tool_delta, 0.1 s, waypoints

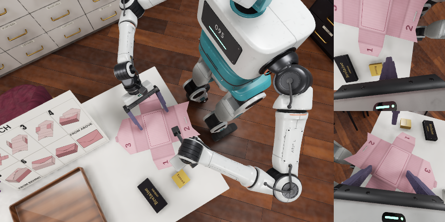R -92 934 258, 34 81 -47, -81 0 -59, 128. L 48 909 78, 0 100 0, 79 0 61, 0. Base. Camera 1793, -3 95 30, 100 3 0

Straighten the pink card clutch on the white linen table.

R496499502502499498501 L500501508500491500501 B500500500
